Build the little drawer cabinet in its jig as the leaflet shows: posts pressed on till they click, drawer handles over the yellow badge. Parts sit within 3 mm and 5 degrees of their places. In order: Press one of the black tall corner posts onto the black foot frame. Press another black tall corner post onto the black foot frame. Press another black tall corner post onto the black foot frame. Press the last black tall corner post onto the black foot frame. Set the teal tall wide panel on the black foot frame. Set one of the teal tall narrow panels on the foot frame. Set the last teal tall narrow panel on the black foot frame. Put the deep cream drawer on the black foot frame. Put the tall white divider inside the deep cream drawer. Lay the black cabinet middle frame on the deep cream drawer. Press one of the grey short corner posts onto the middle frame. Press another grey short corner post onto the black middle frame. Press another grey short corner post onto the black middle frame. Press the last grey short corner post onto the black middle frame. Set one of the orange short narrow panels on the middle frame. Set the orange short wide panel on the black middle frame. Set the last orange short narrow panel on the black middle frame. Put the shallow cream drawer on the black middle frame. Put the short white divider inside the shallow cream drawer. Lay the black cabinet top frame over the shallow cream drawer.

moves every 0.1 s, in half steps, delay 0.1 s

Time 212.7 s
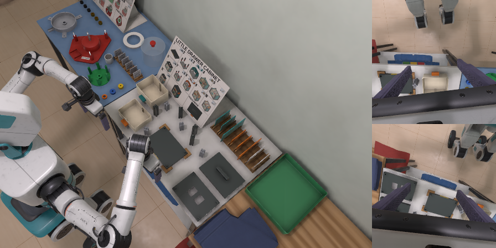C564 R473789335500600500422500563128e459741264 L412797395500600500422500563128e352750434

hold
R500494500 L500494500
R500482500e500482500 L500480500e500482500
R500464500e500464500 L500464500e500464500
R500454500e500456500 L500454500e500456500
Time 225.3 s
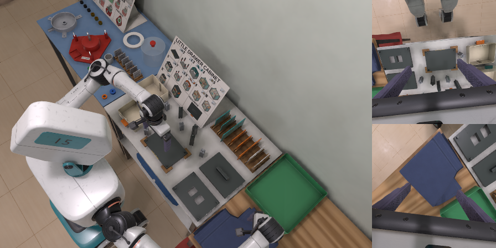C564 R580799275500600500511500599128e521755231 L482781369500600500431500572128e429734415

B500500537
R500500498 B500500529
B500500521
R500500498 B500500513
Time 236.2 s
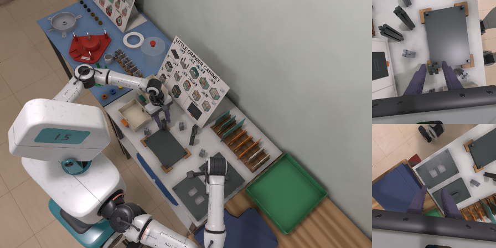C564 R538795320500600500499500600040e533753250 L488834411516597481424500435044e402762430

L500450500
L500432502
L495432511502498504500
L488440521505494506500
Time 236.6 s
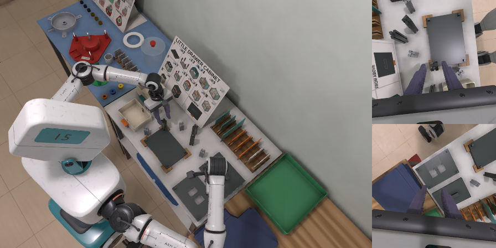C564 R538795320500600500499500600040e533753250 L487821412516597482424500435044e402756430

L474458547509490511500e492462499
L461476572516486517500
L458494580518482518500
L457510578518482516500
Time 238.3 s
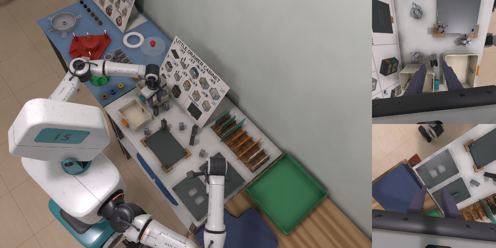C564 R538795320500600500499500600040e533753250 L475826435500600500435500424044e400753430

L500544500
L502544500
L500536500
L500524500
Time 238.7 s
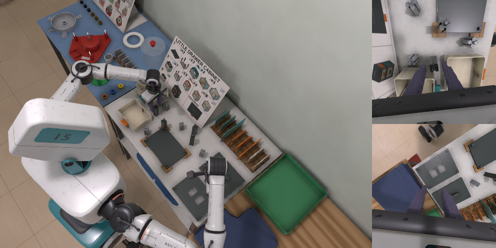C564 R538795320500600500499500600040e533753250 L475836435500600500434500425044e401758430

L500512500
L500504500
hold
hold
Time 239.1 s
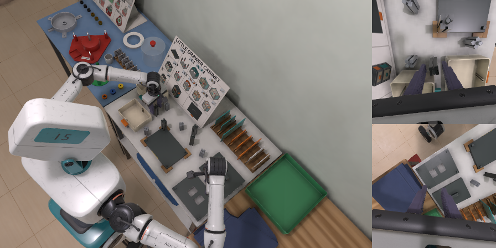C564 R538795320500600500499500600040e533753250 L475839435500600500434500425044e401759430

hold
L500500500500500500460
L500500500500500500460
L500500500500500500460
L500500500500500500466
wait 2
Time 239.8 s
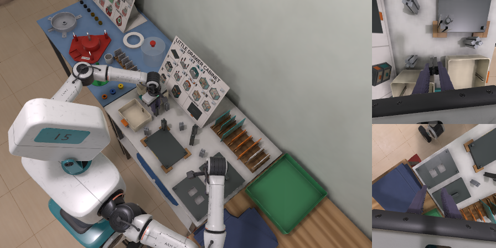C564 R538795320500600500499500600040e533753250 L475839435500600500434500425021e401759430

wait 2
L500482500
L500460500
R500500500 L500430500
L500406498
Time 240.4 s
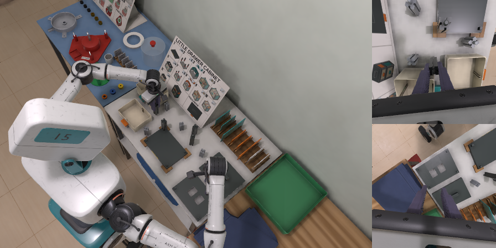C564 R538795320500600500499500600040e533753250 L475830435500600500434500425021e400755430

L497396488500502502500
L493404473500504502500e495446492
L486428439498506500500e487454495
Re498494498 L477454408498508500500
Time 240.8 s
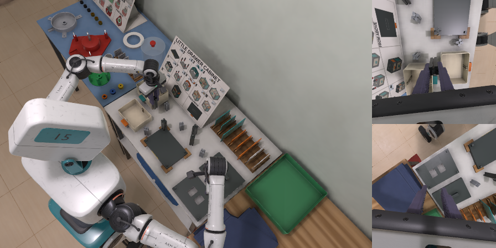C564 R538795320500600500499500600040e533754250 L473810428500600500432500426021e398744429

L473478384500512502500
L472498374500512502500
L474522382498512500500
L476542402496510500500
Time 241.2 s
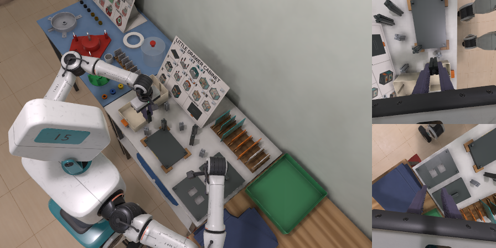C564 R538795320500600500499500600040e532752250 L468808405500600502427501432021e397740429

L484564435
L493574469498502500500
L499562488
L500540496
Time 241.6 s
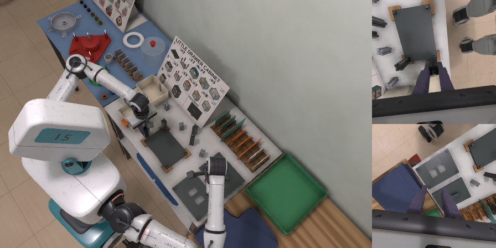C564 R538795320500600500499500600040e532753250 L465823393500600500424500435021e400747429

L500518500500500500500
L500506500
hold
hold
hold
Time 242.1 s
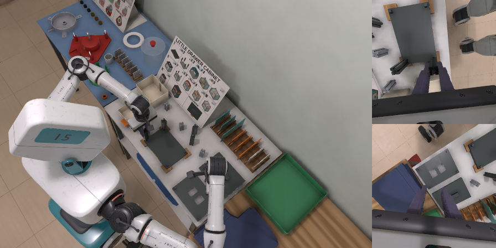C564 R538795320500600500499500600040e532753250 L465825393500600500424500435021e400748429

hold
L500502502
L500506502500502498500
L500508502
L498510500500500500500
L500512500
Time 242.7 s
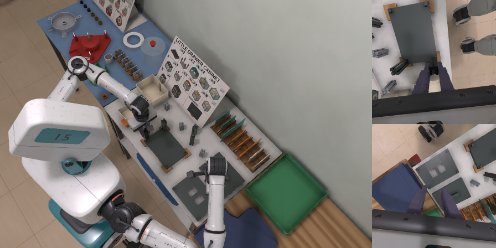C564 R538795320500600500499500600040e532753250 L465826394500600500424500435021e400749430

L500512498
L500510500
L500510500
L500510500
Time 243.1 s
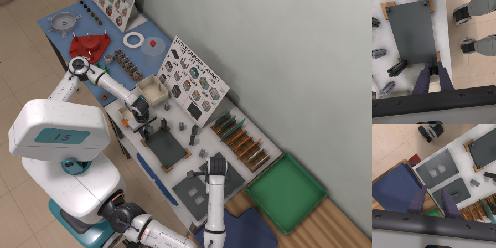C564 R538795320500600500499500600040e532753250 L465829394500600500424500435021e400750430

L500510500
L500510500
L500512500
L500512500
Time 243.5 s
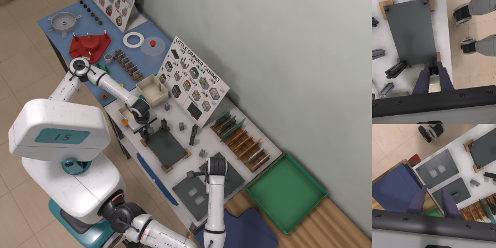C564 R538795320500600500499500600040e532753250 L465831394500600500424500435021e400751430

L500510500
L500510500
L500512500
L500512500
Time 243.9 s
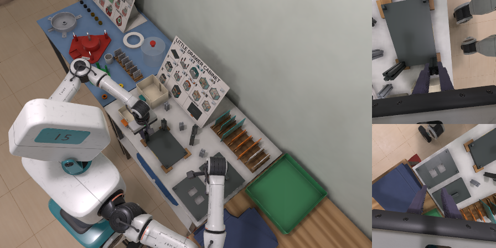C564 R538795320500600500499500600040e532753250 L465834393500600500424500435021e401753430

L500510500
hold
hold
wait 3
R500502516500504500504 L500508500500500500523
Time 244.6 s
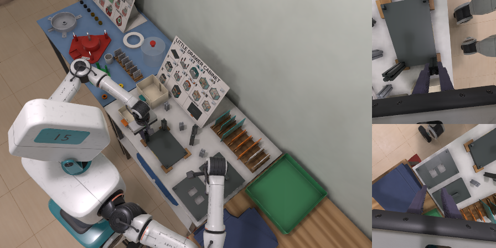C564 R538795320500600500499500600040e532753250 L465834393500600500424500435021e401753430

R497506534500508500500
R494514559500512500500
R492518583500518500500
R488520606500524500500 L500498500
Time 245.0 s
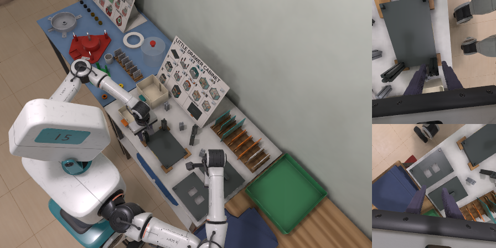C564 R537797330500600500506500600044e535751256 L465835393500600500424500435044e401754430

R485524620502526500500 L500496502
R486528626502528500500 L500484502e500482498
R486528628502528500500 L500466500e496474498
R486526628502528498500 L498440500
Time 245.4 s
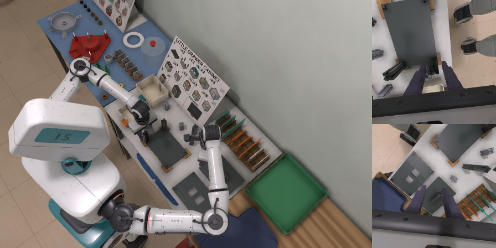C564 R534803357499600499526501596044e539746279 L465833394500600500424500435044e401752430

R486526628502528498500 L492420503
R486526628502528498500 L471420517
R486526626504528500500e461500618 L445432531
R486530622504528500500 L416446548
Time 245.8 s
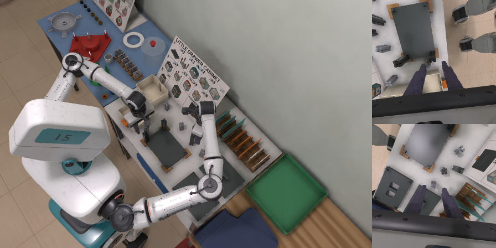C564 R531809385499600499546502589044e535746307 L461816396501600500424500435044e396744430

R489536614502526498500 L397456560
R492546587502518498500 L390462567
R495550557504512498500 L386466567
R501544528 L386466565e370504488
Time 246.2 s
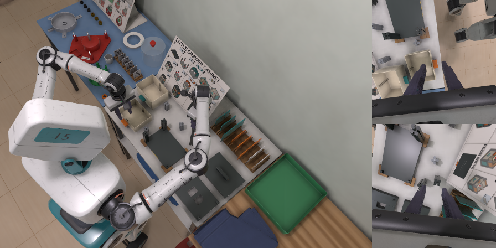C564 R528818406499600499560502580044e523750331 L438807410501600500424501435044e371742435

R501532510 L388468565
R502516502 L388468565
L392470563
L407474553
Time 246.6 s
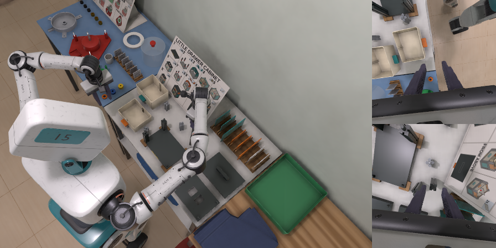C564 R528823409500600500562500579044e521754334 L413799424501600500424501435044e342745430

L424478546
L447484533
R500502500 L468490521
L485496510
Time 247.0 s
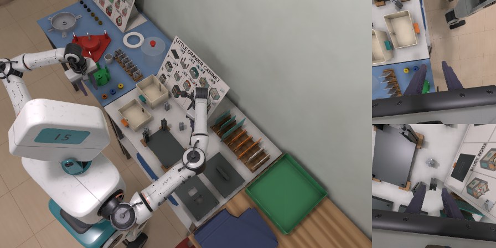C564 R528823409500600500562500579044e521754333 L399795432501600499424500435044e328750424

hold
hold
hold
hold
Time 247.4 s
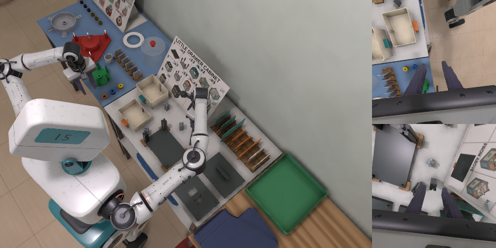C564 R528824408500600500562500579044e521754333 L398794433500600500424500435044e327751423

R500508498498502500500
R502520496
R502534496
R502542498
R500546500
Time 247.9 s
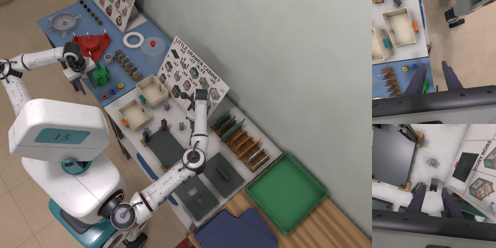C564 R528828408500600499562501578044e522756334 L397794433500600500424500435044e327751423

R500546500
R500536500
R500524500
R500512502
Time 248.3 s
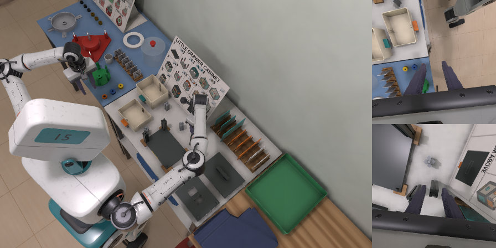C564 R528837408500600499562501578044e521761334 L398795433500600500424500435044e327751423

hold
hold
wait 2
R500500500500502500460
R500500500500502500460
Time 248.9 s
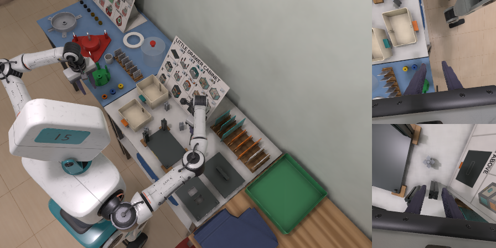C564 R528839408500600499562500578044e521762334 L398795433500600500424500435044e327751423

R500500500500500500460
hold
hold
R500500500500500500475
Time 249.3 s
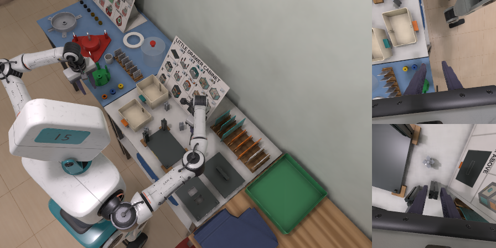C564 R528839408500600499563500578025e521762334 L398795433500600500424500435044e327751423

hold
hold
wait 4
R500484500
R498468498
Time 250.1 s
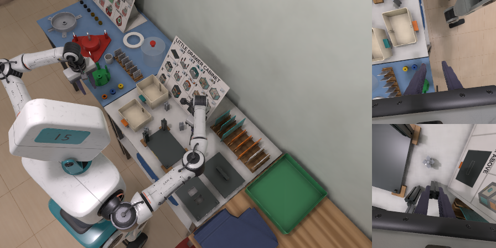C564 R528838408500600499563500578021e521761334 L398795433500600500424500435044e327751423

R491450495
R481440492500502500500
R454442480500506500500
R429452469500510500500
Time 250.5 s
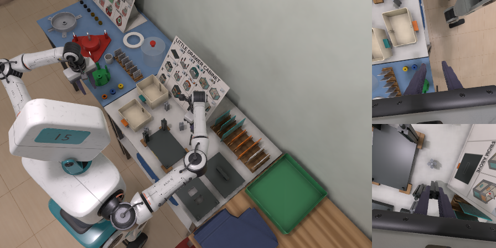C564 R523826406500600500564500576021e524754330 L398795433500600500424500435044e327751423

R424464467498510500500
R435476468498510502500
R462484461498510502500
R493488452500508502500
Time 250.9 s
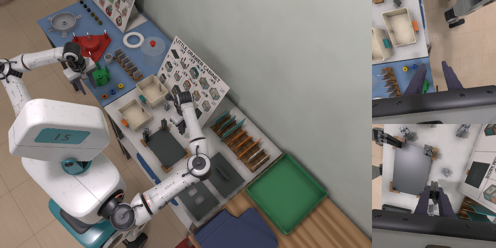C564 R510820399501600500569499572021e526750327 L397795433500600500424500435044e327751423

R516492432500508502500
R528496419498510502500e535488426
R527510427498510500500e528496435
R519526448498508500500
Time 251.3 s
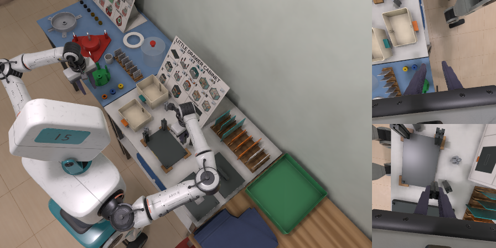C564 R514819384500600501575500567021e533748313 L398794433500600500424500435044e327751423

R511532471
R505528489
R500516500
hold
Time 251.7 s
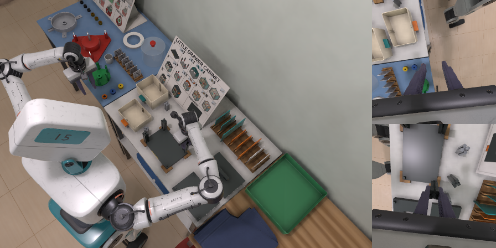C564 R516825378500600499576500565021e536751307 L398795433500600500424500435044e327751423

hold
R500500500
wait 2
R500502500
R500504498
R500506498
R500508498
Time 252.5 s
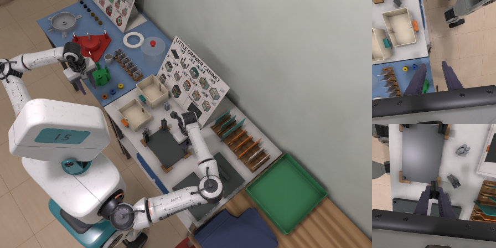C564 R516825379500600500576500565021e536751307 L398795433500600500424500435044e327751423

R500510500
R500512500
R500512500
R500510500
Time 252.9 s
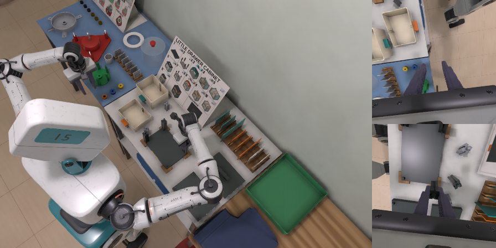C564 R516828378500600499576500565021e536752307 L398795433500600500424500435044e327751423

R500510500
R500512500
R500512500
R500510500
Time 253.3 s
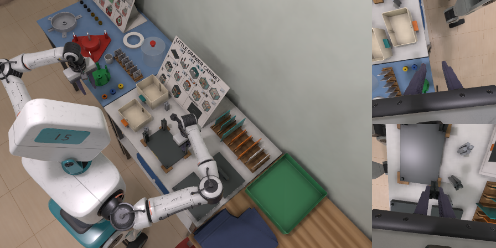C564 R516830378500600500576500565021e536754307 L398795433500600500424500435044e327751423

R500510500
R500510500
R500512500
R500512502
